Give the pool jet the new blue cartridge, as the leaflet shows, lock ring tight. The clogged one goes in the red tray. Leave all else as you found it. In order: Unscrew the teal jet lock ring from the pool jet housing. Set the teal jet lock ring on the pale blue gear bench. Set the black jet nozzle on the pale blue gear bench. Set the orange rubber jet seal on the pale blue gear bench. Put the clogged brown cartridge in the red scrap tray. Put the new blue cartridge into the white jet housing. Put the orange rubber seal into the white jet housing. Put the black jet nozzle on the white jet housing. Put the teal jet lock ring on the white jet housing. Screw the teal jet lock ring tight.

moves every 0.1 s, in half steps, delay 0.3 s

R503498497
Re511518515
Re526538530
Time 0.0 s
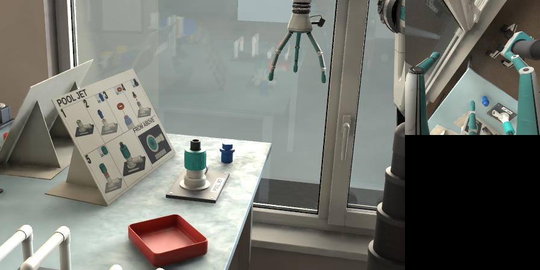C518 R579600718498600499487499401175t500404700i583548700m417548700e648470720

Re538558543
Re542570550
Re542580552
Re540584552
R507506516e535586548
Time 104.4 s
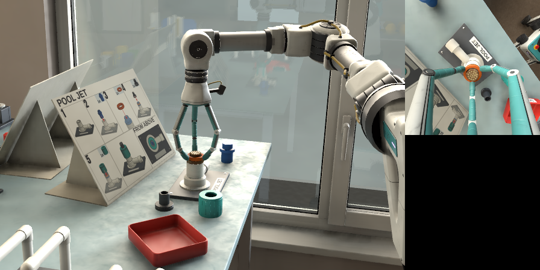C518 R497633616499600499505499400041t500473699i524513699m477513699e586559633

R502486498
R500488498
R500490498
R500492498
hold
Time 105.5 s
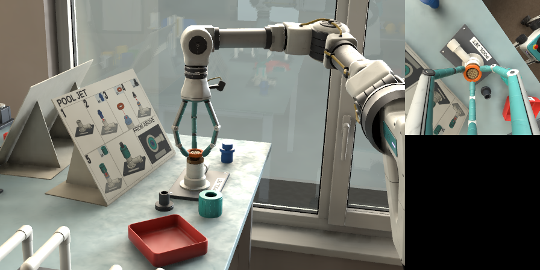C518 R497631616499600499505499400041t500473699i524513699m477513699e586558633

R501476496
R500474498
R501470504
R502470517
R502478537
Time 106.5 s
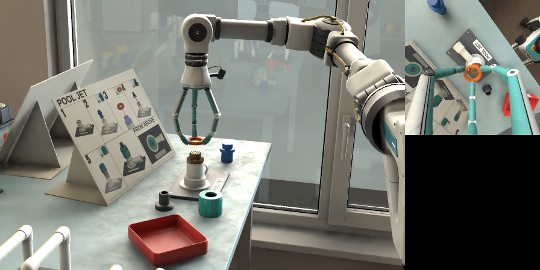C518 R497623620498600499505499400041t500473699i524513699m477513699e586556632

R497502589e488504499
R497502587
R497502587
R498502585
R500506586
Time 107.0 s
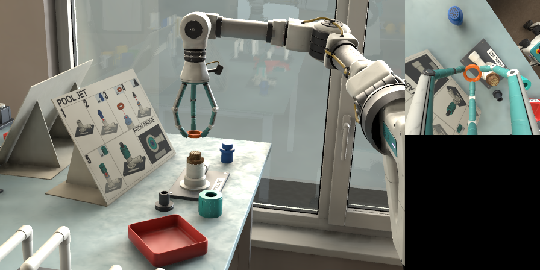C518 R496624638499600498505498400041t500473699i524513699m477513699e586558633

R500514584
R498532573
R500552557
R500570537
R502580519
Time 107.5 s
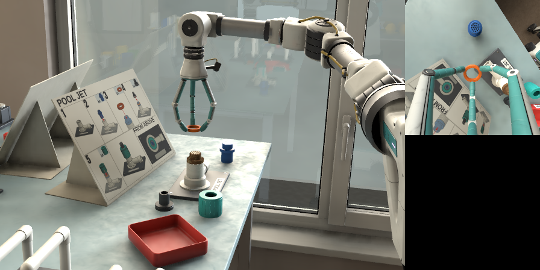C518 R495626655499600498505498400041t500473699i524513699m477513699e583557632

R503582507
R504580499
R503570497e491528504
R503558497e491526502
R501544496
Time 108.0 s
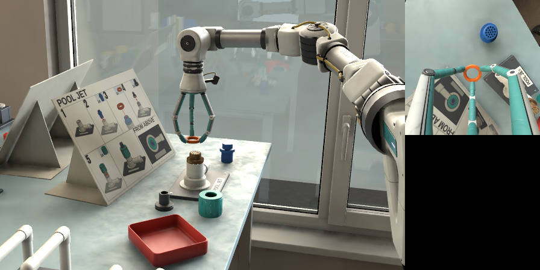C518 R494639664499600499505499400041t500473699i524513699m477513699e580560632

R501532496
R501520496
R502512498
R502510498
R503508497
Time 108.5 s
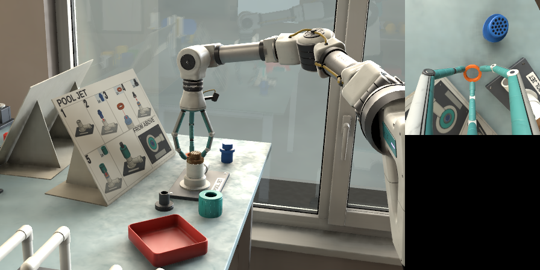C518 R494652664499600499505499400041t500473699i524513699m477513699e579564632

R503510497
R503508497
hold
hold
hold
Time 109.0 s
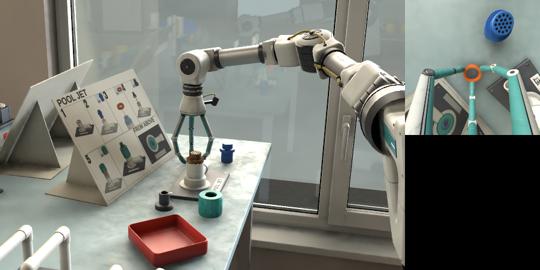C518 R494655664499600499505499400041t500473699i524513699m477513699e579565632

R503500497
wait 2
Rt500507498i490494497m509494497
Rt500502499i497498499m503498499
Rt500499500i501500500m499500500
Rt500499500i501501500m499501500
Rt500499500i502501500m498501500
Rt500498500i502502500m498502500
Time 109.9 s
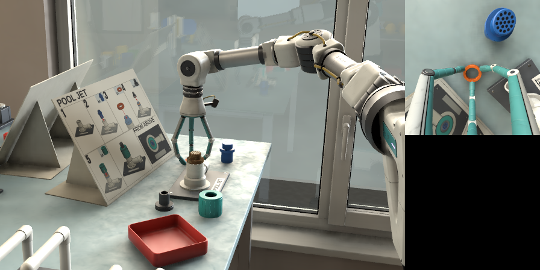C518 R494656664498600499505499400042t500472699i524513699m477513699e578565632

Rt500494500i505504500m493504500
Rt500493501i506504501m492505501
Rt500493501i506504501m492505501
Ri505503501m495504501
Ri504503501
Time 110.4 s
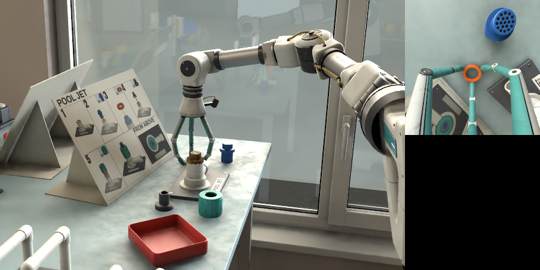C518 R494656664498600499505499400051t500467699i528516699m473515698e578565632

Rt500500501i502501501m499501501
Rt500504499i495497499m505497499
Rt500509498i489494498m511494498
Rt500512497i484491496m515491496
Rt500508499i492495499m509495499
Rt500502501i499499501m502499501
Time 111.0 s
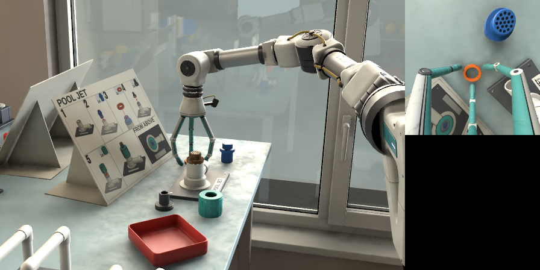C518 R494656664498600499505499400056t500465699i529517699m470517699e578565632

Rt500498502i504502502m496502502
R503490497t500498501i503502501
R503482497
R502468498t500496500i505503500m496502500
R503452497t500496500i505503500m496503500
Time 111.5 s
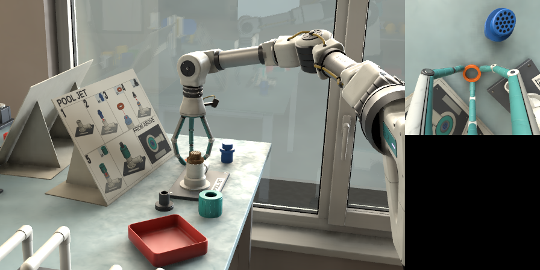C518 R494655664498600499505499400046t500470699i525514699m474515699e578565632

R505438497m497502500
R505426497
R505416497
R502410498
R503406497e493478494
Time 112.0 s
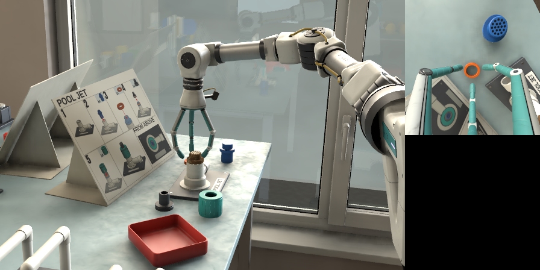C518 R494647664498600499505499400057t500465699i530517699m470517699e580563632

R502406492e493482494
R505412477e501484496
R505422460
R505444440
R504464423
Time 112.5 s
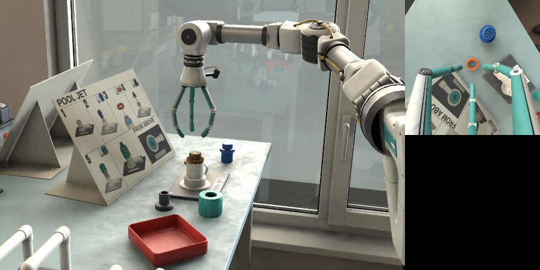C518 R494631663498600499505499400057t500465699i530517699m470517699e580559632

R505482413
R506490407
R506494405
R508498406
R510500406
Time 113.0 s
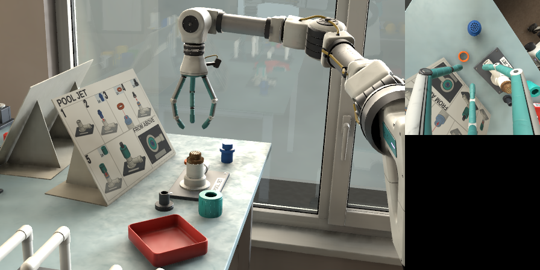C518 R495623651498600499505499400057t500465699i530517699m470517699e584557632

R510498406
R510498406
R508498408e496506501
R507500411e492506500
R505506419e492504500
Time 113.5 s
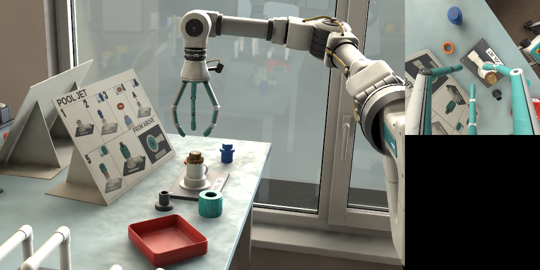C518 R496623631498600499505500400057t500465699i530517699m470517699e587557632

R503518437e496500499
R503528460e496508501
R505534478e498510502
R502530490
R503522497
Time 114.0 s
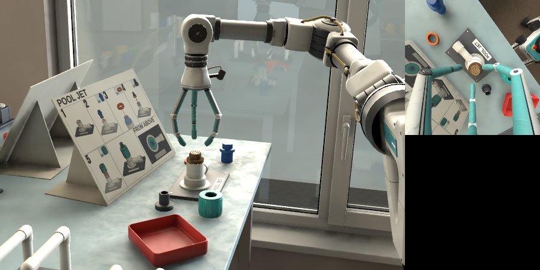C518 R497625617499600499505499400057t500465699i530517699m470517699e586557632

R500516498
R500512498
R501510496
R503510497
R503510497
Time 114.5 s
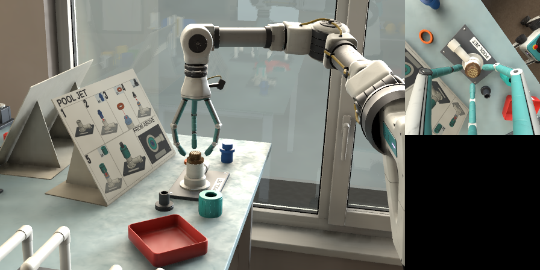C518 R497630616499600499505499400057t500465699i530517699m470517699e586558633

hold
hold
hold
hold
Rt500505500i496498500m505497500
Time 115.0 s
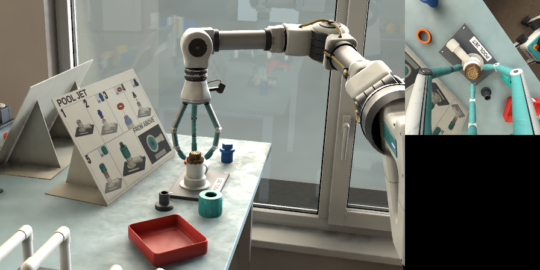C518 R497632616499600499505499400057t500465699i530517699m470517699e586559633

Rt500511500i491495500m509495500
Rt500512500i490494500m510494500
Rt500512500i490494500m510494500
Rt500501500i495497500m505497500
Rt500505499i494497499m506497499
Rt500511496i487493495m512493495
Rt500517494i480489492m520489492
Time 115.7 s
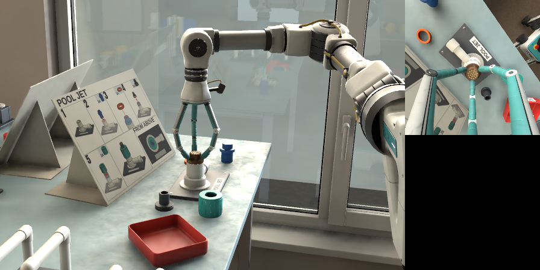C518 R497632616499600499505499400030t500480700i519511699m482511699e586559633

Rt500515495i480488492
hold
Rt500513496
hold
hold
R502494498
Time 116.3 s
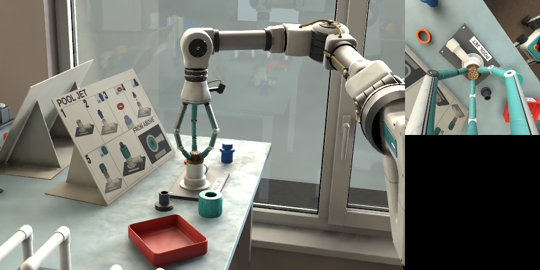C518 R497632616499600499505499400026t500482698i518510699m483510699e586559633

R502492498
R500488498
R501484496
R501478496
R503474497
R503472497i480489492m520489492
R502470498
R502470498
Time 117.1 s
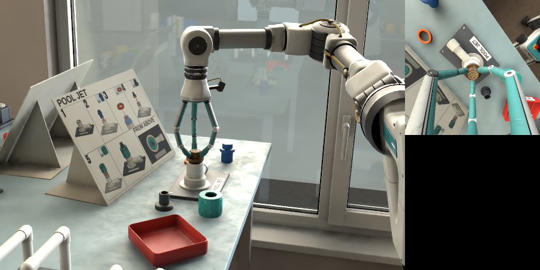C518 R497631616499600499505499400026t500482698i518510699m483510699e586558633

R502470498
R502470498
R501470496
R501474496
R501478496
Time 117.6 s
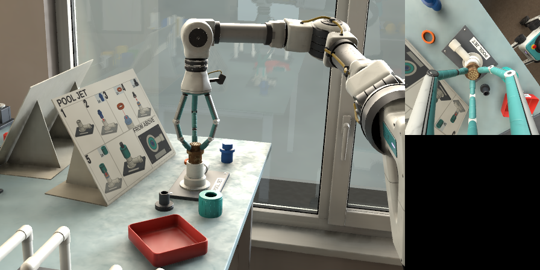C518 R497626616498600499505499400026t500482698i518510699m483510699e586557632

R502482498
R502486498i479490492m520490492
hold
hold
hold
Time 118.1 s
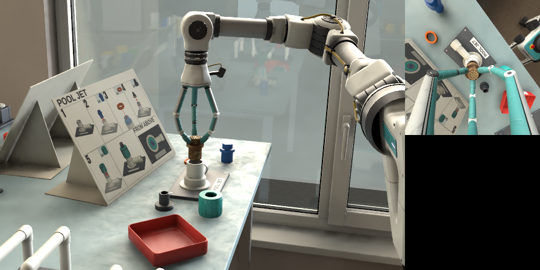C518 R497621615498600499505499400026t500482698i518510699m483510699e586555632

hold
R501496488
R499496477500498500500
R496496462500496500500
R495496450500494500500
R492496435500492500500e477488493
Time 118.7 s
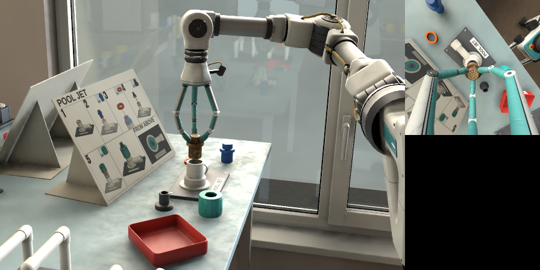C518 R497620615499600499505499400026t500482698i517511699m483510699e585555632

R490496422500490500500t500512496m521491492e473488492
R489498408500488500500
R487498401500486500500
R486498395500486500500
R486498395500486502500
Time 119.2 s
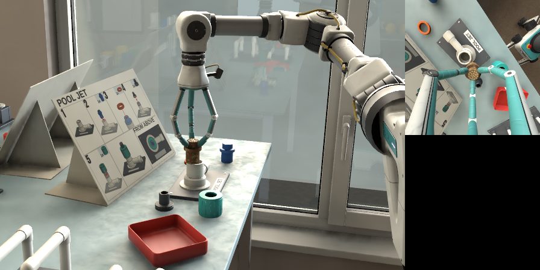C518 R495620604499600499510499401026t500482698i518511699m483510699e582552630

R484498392500486502500
R485498390498486502500e447472472
R485496388498486500500e440472466
R485496390498486500500e438474464
R486494393500486500500e439470460
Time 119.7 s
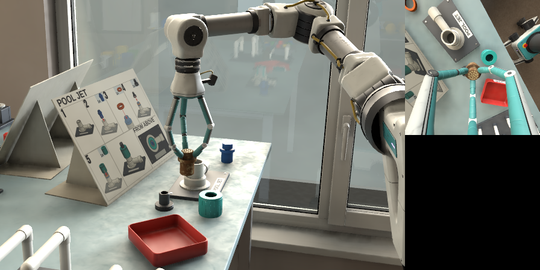C518 R492621584498600499520500402026t500482698i518511699m483511699e573545626

R486494393500486502500e439474458
R486494393500486502500
R484496394498488500500
R486496395498488500500
R488500395498486500500e438480446
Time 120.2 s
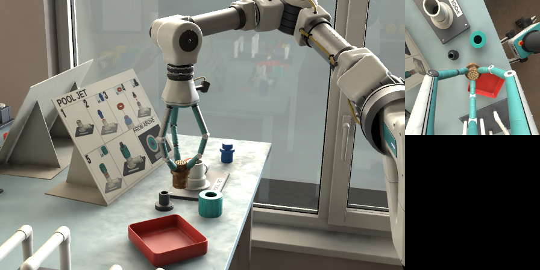C518 R488620562499600499529500404026t500482698i518511699m483511699e560537618

R489518399498486502500e439492450
R491542410500486502500t500511497i478491492e438504454
R492564435500488502500e446520468
R494578462500488500500e455532482
R498578483498490500500
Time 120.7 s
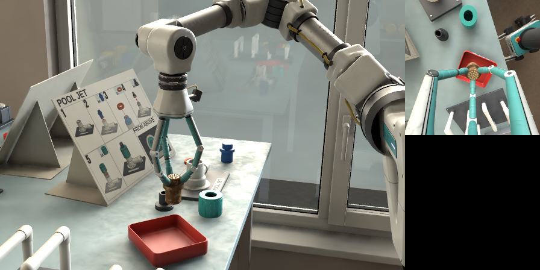C518 R485621542499600499538499407026t500482698i518511699m483511699e547532607

R499570494498490500500
R500554498
R502540498500494502500
R501526496
R503518497
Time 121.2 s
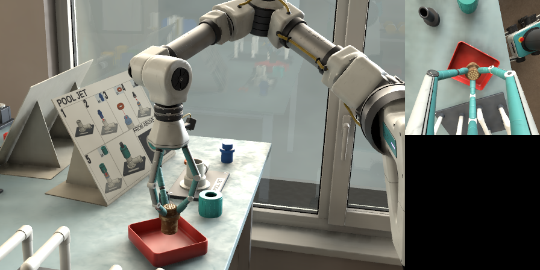C518 R484637536500600498545499411026t500482698i517511699m483511699e538537602

R503512497
R502510498
R502508498
R500508498
hold
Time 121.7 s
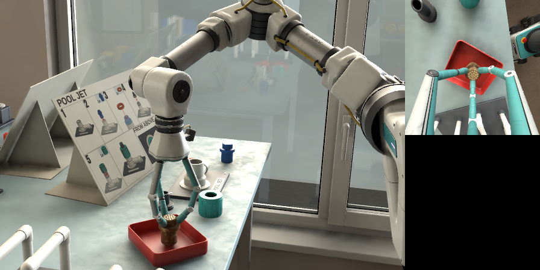C518 R484641535499600498546499411026t500482698i517511699m483511699e537538602

R500502498
hold
Ri478490492m522491492
hold
hold
R502502498
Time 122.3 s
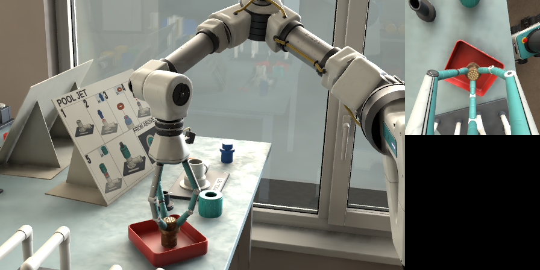C518 R484643535499600498546499411026t500482698i517511699m483510699e537539602

hold
R503504497
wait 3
Rt500506499i489495497m511495497
Rt500501500i500500501m500500501
Rt500499500i501501500m499501500
Rt500499500i501501500m499501500
Rt500498499i501501499m499501499
R500500498t500498500i502502500m498502500
Rt500491500i508505500m491505500
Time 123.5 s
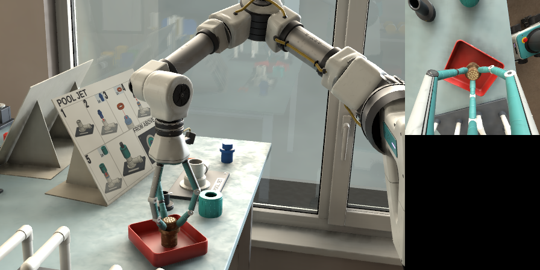C518 R484643535499600498546499411029t500480699i519512699m482511700e536539602

Rt500490501i511506501m488506501
Ri511505501m491504501
Ri504501501m498501501
Rt500499500i499499500m501499500
hold
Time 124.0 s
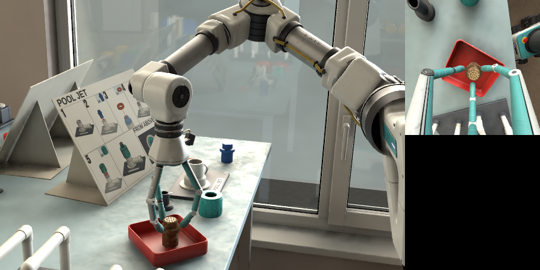C518 R484644535499600498546499411051t500470699i528517699m472517699e536539601

Ri498499500
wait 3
R502488498
R500474498e505502505
R500458498
R500450498
R502456498
